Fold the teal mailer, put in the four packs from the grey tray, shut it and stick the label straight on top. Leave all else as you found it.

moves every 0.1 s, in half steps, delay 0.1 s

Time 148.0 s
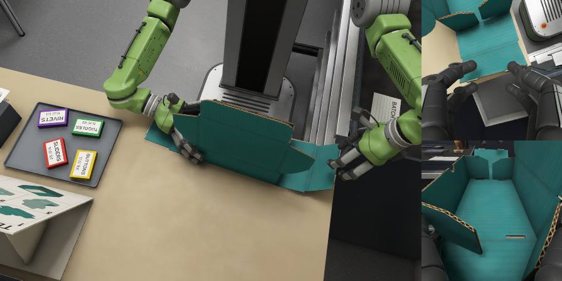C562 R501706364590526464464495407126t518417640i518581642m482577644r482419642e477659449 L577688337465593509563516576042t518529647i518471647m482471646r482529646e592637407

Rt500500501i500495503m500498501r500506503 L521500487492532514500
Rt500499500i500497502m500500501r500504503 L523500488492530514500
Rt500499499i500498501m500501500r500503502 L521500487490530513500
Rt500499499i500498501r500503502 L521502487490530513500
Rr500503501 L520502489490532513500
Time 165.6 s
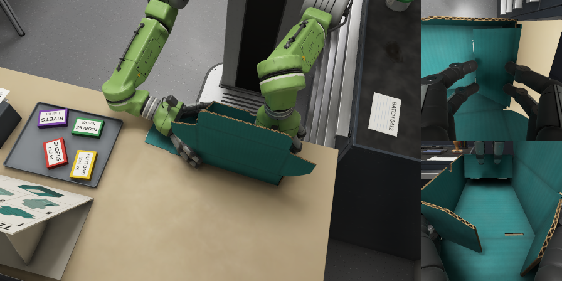C562 R500706362590526464464496407126t518415639i518584641m482581643r482417641e476659447 L541693349520598492592478468037t519525644i518472646m482473646r482525645e566649418

Ri500496501 L506518503490500468500r500504502
L510514501490500468500i500500501
L514512500491500475500m500499500
Rt500500501i500502499m500503497r500498498 L518510498493500485500i500499500r500504501
Rr500497498 L520512497501500504500t500500501r500502501
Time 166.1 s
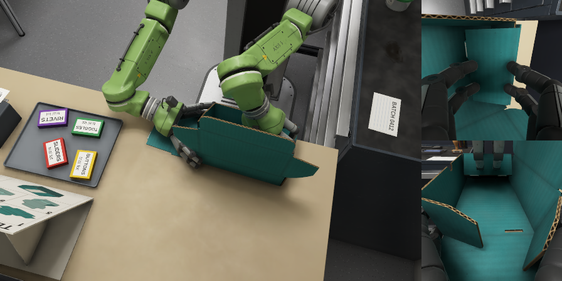C562 R500706362590526464464496407126t518415640i518583641m482581643r482418642e476659447 L542695349545588483583452471040t519528646i518472647m482474646r482526645e561650419

Ri500502499m500503498 L517512497509500523500r500502501
L514516500513500532500t500497500i500503500m500503500r500498501
L514522500514500537500t500496499i500505499m500504499r500497500
Ri500499500 L511528500516502538500m500505499r500496500
L511536500517502539500m500503500
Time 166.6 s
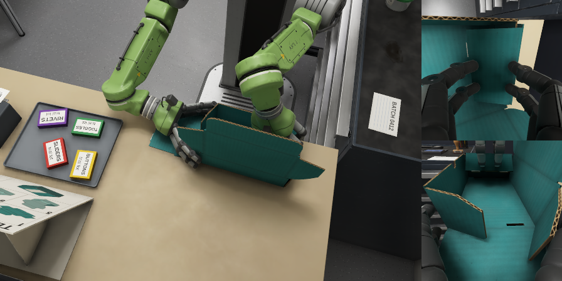C562 R500706363590526464464495407126t518415640i518585640m482585640r482415640e476658447 L544694348530595487590467470040t519530646i518474646m482475646r482529645e566650418

L511546500517500539500t499495501i500503500m500503500r500496501
Ri500499501 L511556503517500539500t499494501i500503500m500503500r500496501
L507562504514502531500i500502500m500502500r500498501
Rr500501500 Lt499498502i500499500m500499500r500501501
Ri500497502 Li500497500m500497500r500504501
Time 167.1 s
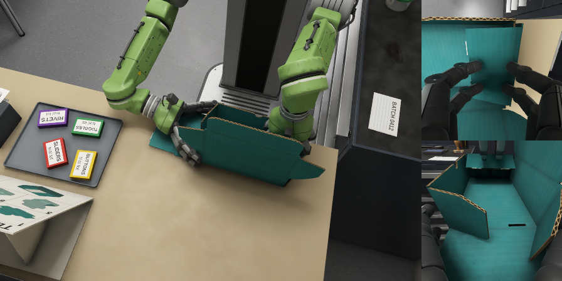C562 R500706363590526464465495407126t518415640i518587639m482585640r482415640e476658446 L545693347505600496594494468031t519526643i518479645m482480645r482522644e572648416

Lt499505505r500508502
Ri500496502 Li500496501m500495501
Lt499506506m500495501r500508503
Ri500499500 Li500497501
Ri500501499 Lt500503501i500496501m500496501r500503501
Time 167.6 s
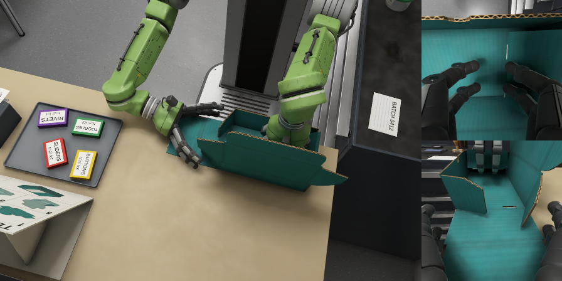C562 R500707362590526464464495407126t518415640i518583641m482585640r482416640e476659447 L545701348502600500594498467036t518526646i518475646m482475646r482526646e573652417

Li500497500m500497500
hold
Ri500501500 L501500501
hold
hold
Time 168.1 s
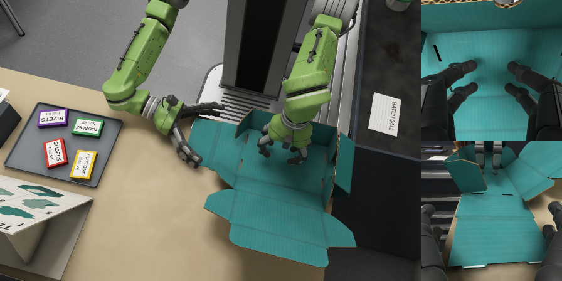C562 R500706362590526464464495407126t518415641i518584640m482585640r482416640e476659447 L545701348500600499594500467042t518529647i518471646m482471646r482529647e574652418

hold
hold
hold
hold
hold
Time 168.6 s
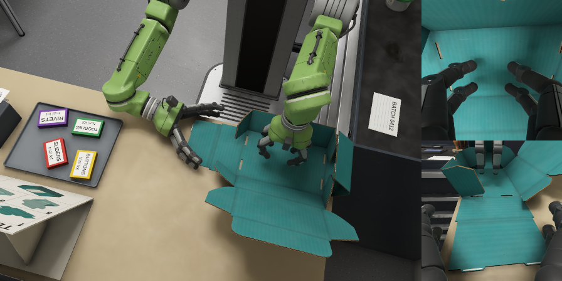C562 R500706362590526464464495407126t518415641i518585640m482585640r482416640e476659447 L545701348500600499594500467042t518529647i518471646m482471646r482529647e574652418

hold
R479480504501500499500t500498498i500503498m500503498r500497498 L513508501500496500500t500503500i500497500m500497500r500504500
R459460507507500499500t500492493i500508494m500508494r500491494 L525516500500492500500t500509500i500491500m500491500r500509500
R463460506518502498500t500487489i500514491m500514491r500485491 L527518501500492500500t500513500i500487500m500487500r500514500
R479472504530502495500t500487489i500515490m500515490r500485490 L521518501500494500500i500489500r500511500
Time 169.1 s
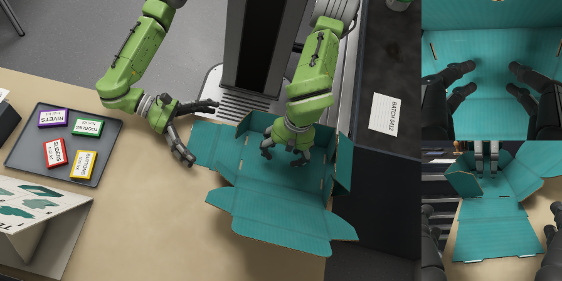C562 R495702362590526465464497407126t518412638i518588638m482587638r482413638e474657447 L547703348500600499595500470049t518533647i518468646m482468646r482532647e575653419

R487478502534502494500 L514518500500494500500
R489480500537502494500 L508518500
R490482499537502494500 L504516501
R492482500534502494500 L501516501
R493482501534502494500e487478476 L500514503
